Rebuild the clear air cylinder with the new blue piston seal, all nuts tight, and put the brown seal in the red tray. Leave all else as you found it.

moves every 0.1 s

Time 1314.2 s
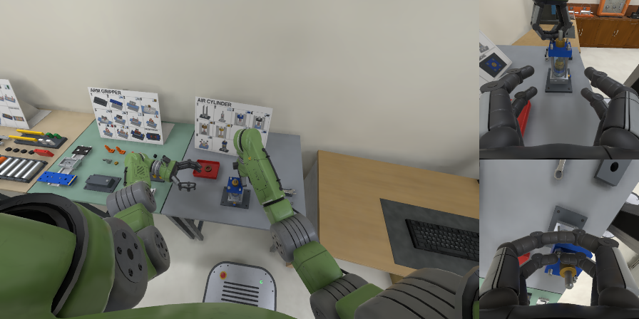C554 R508668346500600500516500401000t518496628i518502628m482508630r482490629e536620276 L453665348595526485485500401073t518544647i518456647m482457647r482544646e428614297

R502501497500512499500
R502501499
hold
Rt501516487i500476478m500472476r500527478
Rt501510492i500483486m500479484r500521485
Rt500498499i500499497m500494495r500507496
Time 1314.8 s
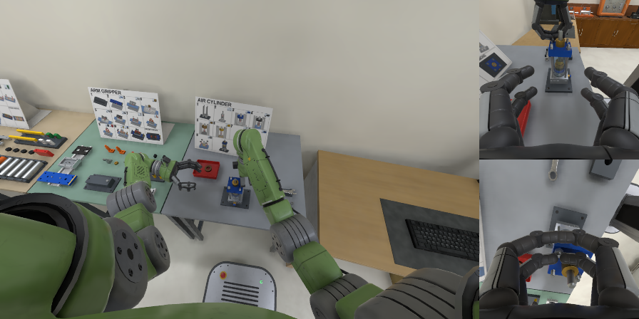C554 R508668346501600500511500401000t519496628i518502628m482508630r482491629e536620275 L454665348595526485485500401073t518544647i518456647m482457647r482544646e428614297

Rt500490502i500512502m500506500r500495501
Rt500490503i500514503m500508501r500493502
Rm500509501r500492502
Rt500497501m500505501
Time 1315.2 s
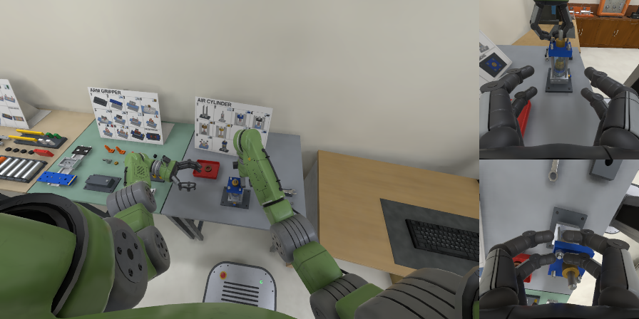C554 R509668346501600500511500401012t519486631i518514630m482514630r482486630e536620275 L454665348595526485485500401073t518544647i518456647m482457647r482544646e428614297

Ri500502500m500502501r500498501
R500499499500497500500m500499501
R499499502500480500500m500499500r500501500
R499499505500463501500
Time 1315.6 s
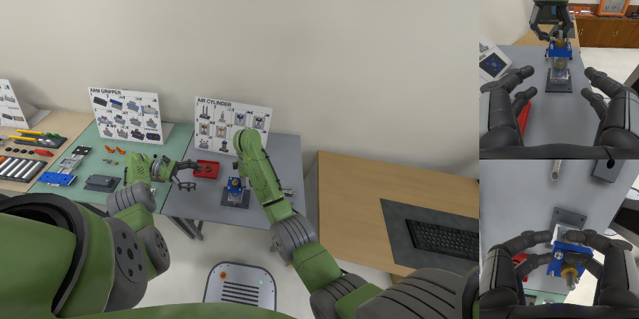C554 R508668346501600500521500402015t519485631i518516631m482516631r482484631e536620276 L453665348595526485485500401073t518544647i518456647m482457647r482544646e428614297

R498499505500453501500
R497499505500451500500
R495499504500452500500
R495498503500455500500
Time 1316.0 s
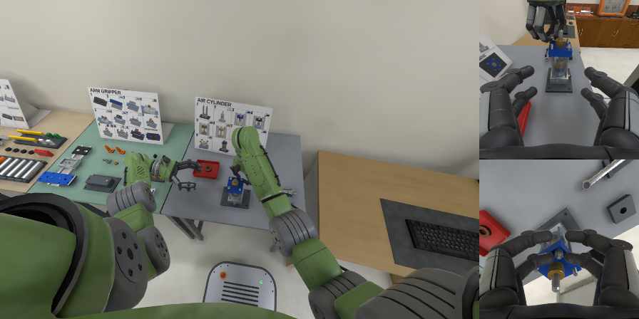C554 R507668349501600500578499438015t519485631i518516630m482516630r482484631e535616278 L453665348595526485485500401073t518544647i518456647m482457647r482544646e428614297

R497499501501471500500
R500499500501488501500
hold
hold
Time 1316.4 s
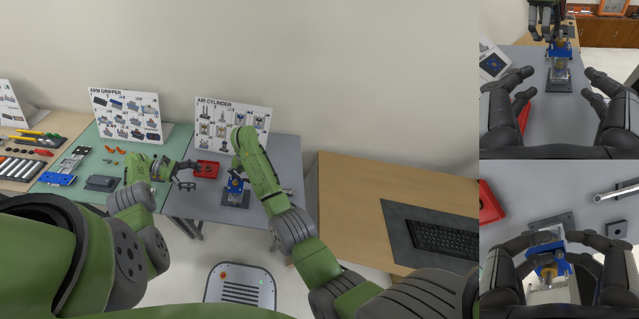C554 R506668349500600500592500461015t519485631i518516630m482516630r482484631e535615278 L454665348595526485485500401073t518544647i518456647m482457647r482544646e428614297

R501499498500501500500
R501499498500503500500
R502499497500516500500
R504500497500528500500
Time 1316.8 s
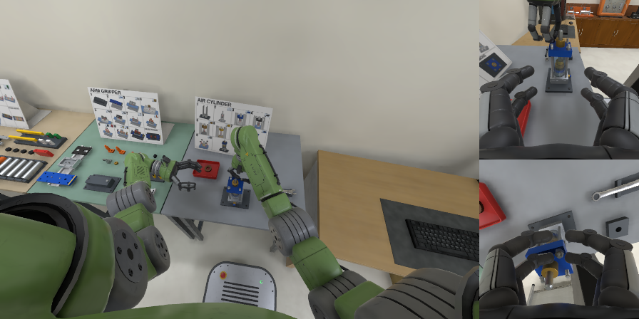C554 R506668349500600500588500452015t519485631i518516630m482516630r482484631e535616278 L453665348595526485485500401073t518544647i518456647m482457647r482544646e428614297

R504500497500523500500
hold
hold
hold
Rt500503500i500497500m500497500r500503500
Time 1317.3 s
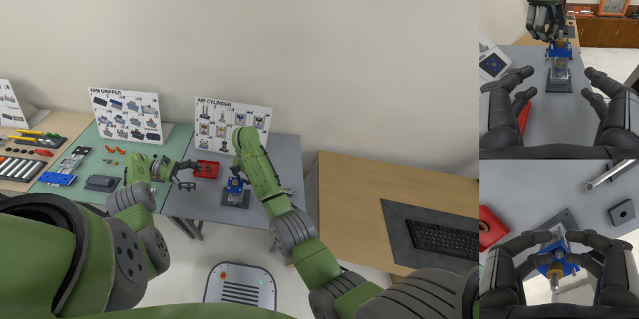C554 R507668349500600500577500436015t519485631i518516630m482516630r482484631e535617277 L453665348595526485485500401073t518544647i518456647m482457647r482544646e428614297

Rt500505500i500495500m500495500r500505500
Rr500505500
Rt500504500i500495500m500495500r500505500
Rt500503500i500495500m500499500r500505500
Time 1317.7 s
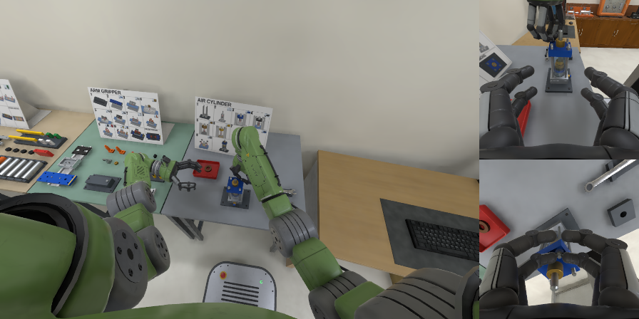C554 R507668349500600500577500436004t519490631i518510631m482512631r482488632e535617278 L453665348595526485485500401073t518544647i518456647m482457647r482544646e428614297

Rt500503500i500495500m500500499r500501499
Rt500504500i500495500m500500499
Rt500504500r500500499
Rt500501498i500497498m500495498r500506497
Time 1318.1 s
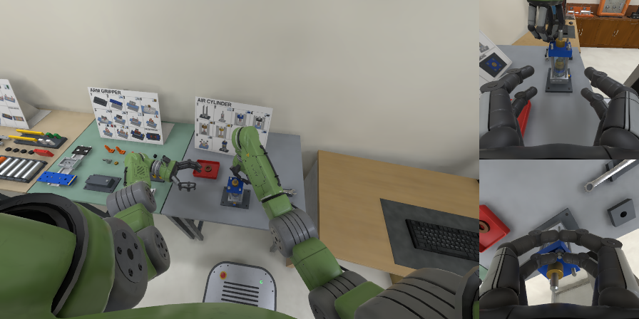C554 R507668349500600500577500436000t519494631i518507631m482512631r482488631e535617277 L453665348595526485485500401073t518544647i518456647m482457647r482544646e428614297

Rt500507493i500487490m500485491r500516491
Rt500514487i500477480m500475482r500526481
Rt500518484i500473475m500469474r500532473
R501499499500498500500t500517486i500474477
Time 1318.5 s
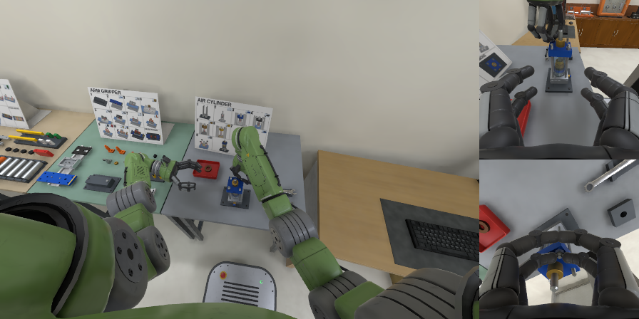C554 R507668349500600500577500436000t519495628i518504628m482512631r482489631e535617277 L454665348595526485485500401073t518544647i518456647m482457647r482544646e428614297

R499499500500484500500
R498499501500472500500
R498499500500478500500
R500499499500491500500
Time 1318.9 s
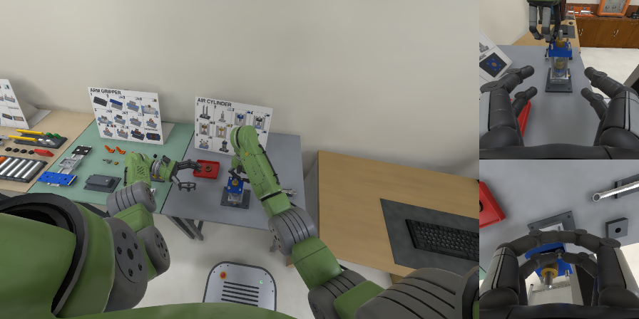C554 R506668349501600500591499459000t519495628i518504628m482512631r482488631e535615278 L454665348595526485485500401073t518544647i518456647m482457647r482544646e428614297

hold
hold
hold
hold
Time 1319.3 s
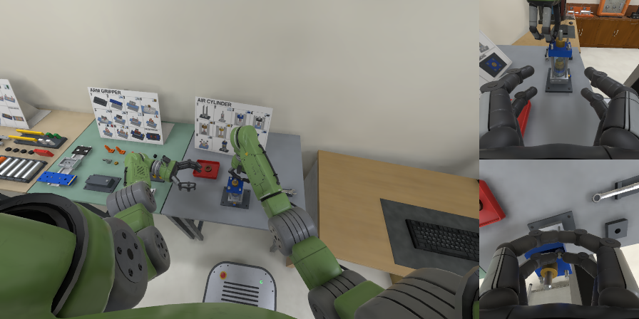C554 R506668349501600500591499460000t519495628i518504628m482512631r482488631e535615278 L454665348595526485485500401073t518544647i518456647m482457647r482544646e428614297

hold
hold
hold
hold
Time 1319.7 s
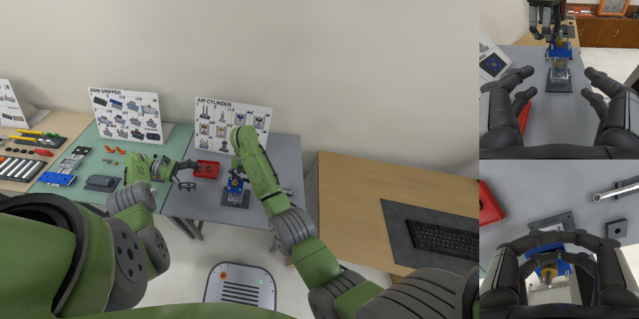C554 R506668349501600500591499459000t519495628i518504628m482512631r482488631e535615278 L454665348595526485485500401073t518544647i518456647m482457647r482544646e428614297

hold
hold
hold
hold
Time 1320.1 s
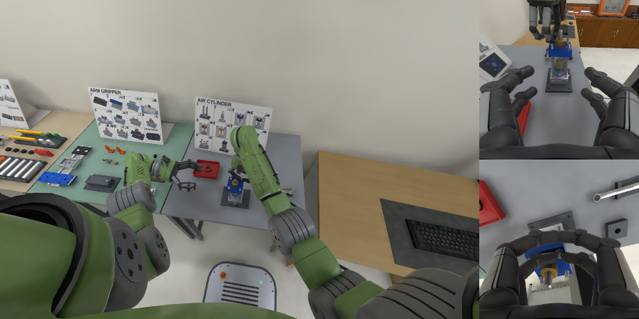C554 R506668349501600500591499459000t519495628i518504628m482512631r482488631e535615278 L454665348595526485485500401073t518544647i518456647m482457647r482544646e428614297

hold
hold
hold
Rt499514490i500478482m500473479r500528478
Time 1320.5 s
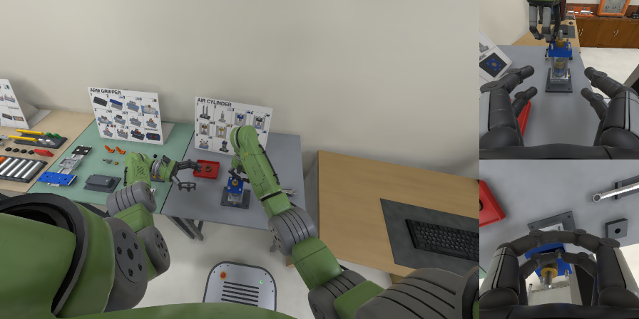C554 R506668349501600500591500459000t519495628i518503628m482512631r482489631e535615278 L454665348595526485485500401073t518544647i518456647m482457647r482544646e428614297

R501500499t500503496i500493493m500486490r500515489
Rt500492501i500508501m500500498r500500498
Rt500490502i500512502m500504499r500496499
Rm500505500r500495500
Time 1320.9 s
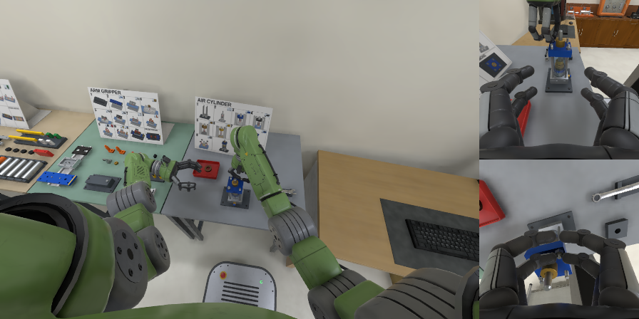C554 R506668349501600500591499459007t519487629i518511629m482513630r482487630e535615278 L453665348595526485485500401073t518544647i518456647m482457647r482544646e428614297

hold
Rm500502501
hold
R503499497500513500500r500501500
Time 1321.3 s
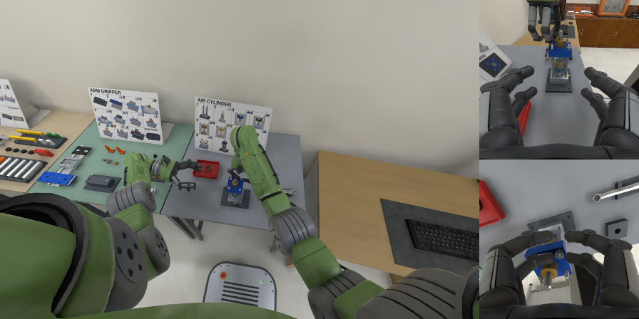C554 R506668349501600500591499460014t519485630i518515630m482516631r482484631e535615278 L453665348595526485485500401073t518544647i518456647m482457647r482544646e428614297

R505499496500532500500
R507499494501545500500m500499500
R506499493501549500500
R505500492500549500500
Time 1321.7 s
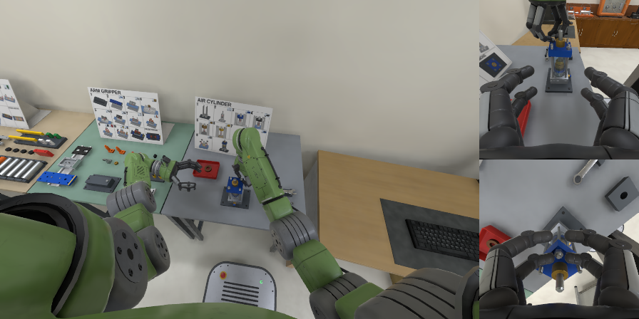C554 R508668347501600500556500417014t519485630i518515630m482516631r482485631e536618276 L453665348595526485485500401073t518544647i518456647m482457647r482544646e428614297

R504499493500548500500r500499500
R503500494500535500500
R501500496500516500500
hold
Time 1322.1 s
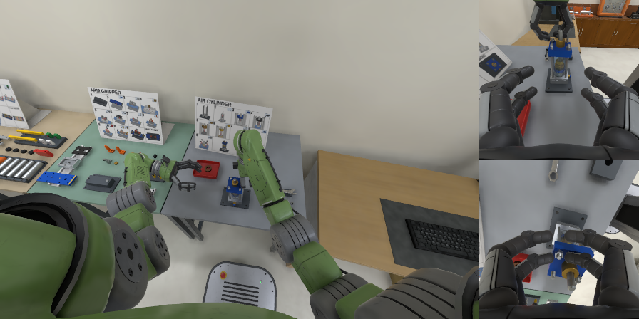C554 R508668346501600500510500401014t519485630i518515630m482515631r482484631e536621275 L453665348595526485485500401073t518544647i518456647m482457647r482544646e428614297

hold
R501499499t500501500i500499500m500499500r500501500
Rt500505500i500495500m500495500r500505500
hold
Rt500504500i500495500m500495500r500505500
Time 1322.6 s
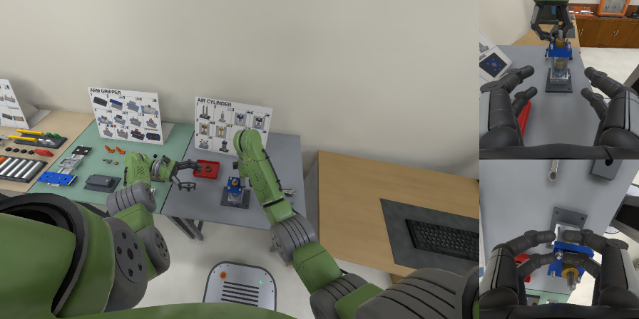C554 R508668346501600500511500401006t519489630i518511630m482511631r482488631e536621275 L453665348595526485485500401073t518544647i518456647m482457647r482544646e428614297

Rt500503500i500495500m500495500r500505500
Rt500503500i500495500m500500499r500500499
Rt500503500i500495500m500500499r500500499
Rt500504500
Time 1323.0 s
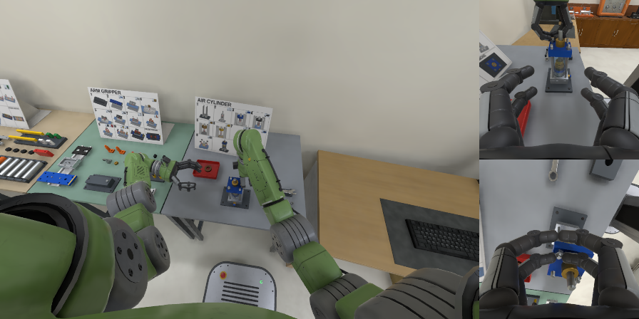C554 R508668346501600500511500401000t519492631i518506631m482511631r482488631e536621275 L453665348595526485485500401073t518544647i518456647m482457647r482544646e428614297

Rt500502500i500499500m500499500r500501500
Rt500505496i500491494m500490495r500510495
Rt500512490i500480484m500479486r500521486
Rt500518484i500472474m500471475r500530475
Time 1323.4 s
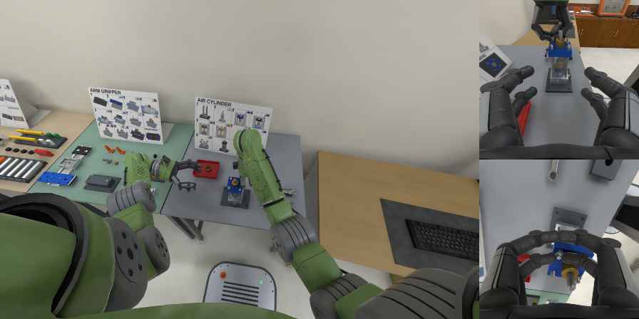C554 R508668346501600500511500401000t519494630i518505630m482511631r482488631e536621275 L453665348595526485485500401073t518544647i518456647m482457647r482544646e428614297

Rt500518484i500472474m500470474r500531474
R500499501500486500500t500517485i500473475
R499499504500467500500t499517486i500473476
R498499505500455500500
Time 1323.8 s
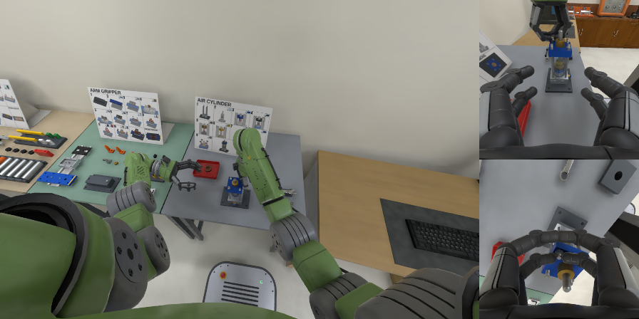C554 R508668347501600500540500408000t519495629i518504629m482511630r482488631e536620276 L453665348595526485485500401073t518544647i518456647m482457647r482544646e428614297

R497499505500452500500
R496499504500451500500
R495499503500452500500t501517486
R496499501500465501500
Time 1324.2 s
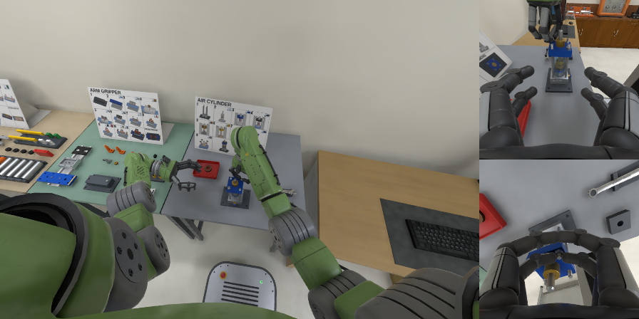C554 R506668349501600500589499454000t518495629i518504629m482511631r482488631e535616278 L453665348595526485485500401073t518544647i518456647m482457647r482544646e428614297

R499499500500484501500
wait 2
Rt499516486i500474477m500470475r500530475
Rt499509492i500483486m500479484r500522484
Rt500497499i500500498m500494496r500507496
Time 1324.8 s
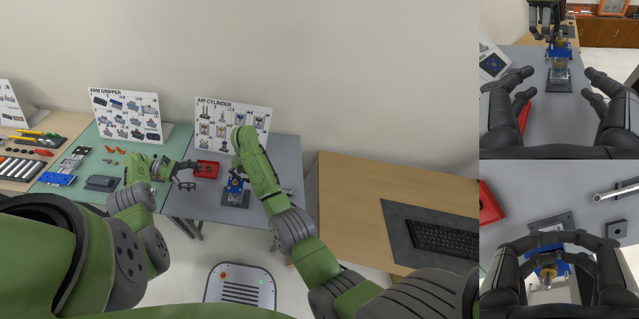C554 R506668349500600500592500460000t518494629i518504629m482511631r482488631e535615278 L453665348595526485485500401073t518544647i518456647m482457647r482544646e428614297

Rt500491502i500511502m500504500r500497500
Rt500491502i500512502m500505500r500496500
Rt500494502
hold
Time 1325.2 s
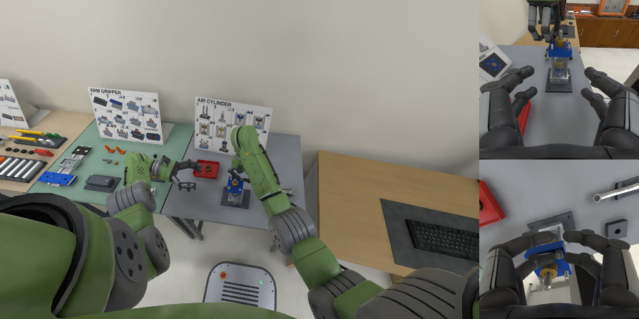C554 R506668349500600500592500460011t518486630i518513630m482514630r482486631e535615278 L453665348595526485485500401073t518544647i518456647m482457647r482544646e428614297

hold
Rm500499500
Rm500499500
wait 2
R501495498500501500500t500498500i500501500m500502500r500499500
R501491498500503500500
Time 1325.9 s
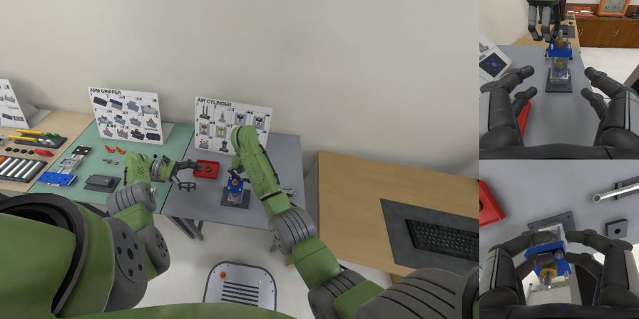C554 R506667349500600500591500459015t518484631i518516630m482515631r482484631e535615278 L453665348595526485485500401073t518544647i518456647m482457647r482544646e428614297

R501486498500507500500
R502483497500511500500i500501500
R501483496500515500500
R501486495500517500500
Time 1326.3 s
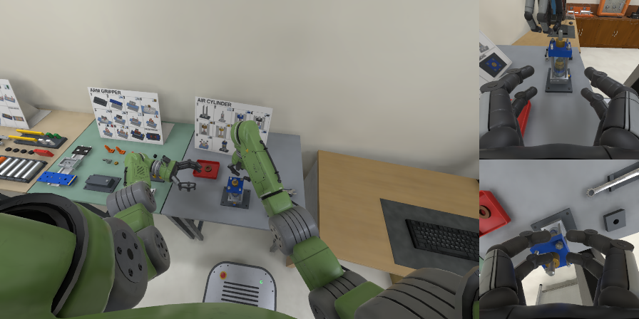C554 R506661349500600500584500446018t518483631i518517631m482517631r482483631e535613278 L453665348595526485485500401073t518544647i518456647m482457647r482544646e428614297

R501489495500519500500
R501491495500519500500
R500492495500520500500
R500492495500520500500
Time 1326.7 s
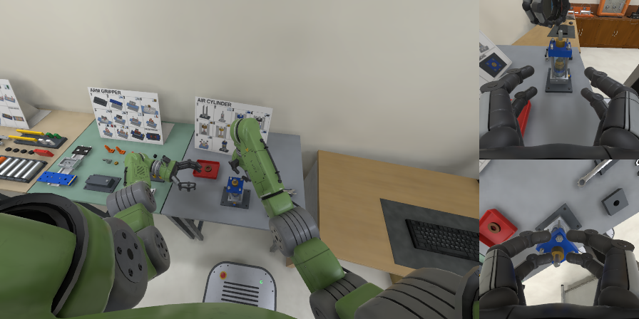C554 R506657347500600500567500425018t518483631i518517631m482517631r482483631e535613277 L453665348595526485485500401073t518544647i518456647m482457647r482544646e428614297

R500493495500520500500
R499494495500520500500
R498496494500520500500
R497497494500519500500
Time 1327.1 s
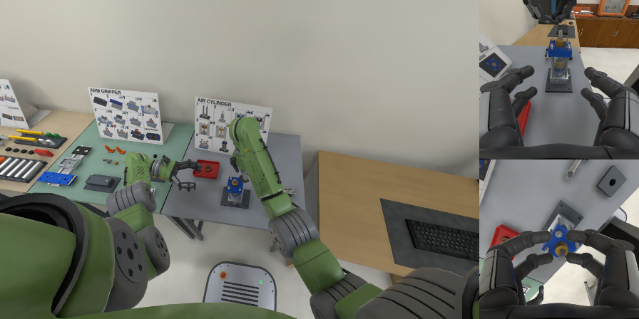C554 R505655346500600501542501409018t518483631i518517631m482517631r482483631e534614277 L453665348595526485485500401073t518544647i518456647m482457647r482544646e428614297

R497499495500519500500
R497499495500520500500
R497500495500520500500
R497500495499520500500
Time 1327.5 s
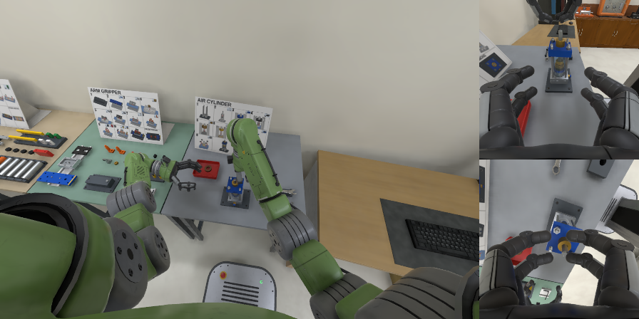C554 R504655344501600501515501401018t518483631i518517631m482517631r482483631e534615276 L453665348595526485485500401073t518544647i518456647m482457647r482544646e428614297

R497499495499519500500
R497499495500519500500
R496499494501520500500
R496499494500520500500
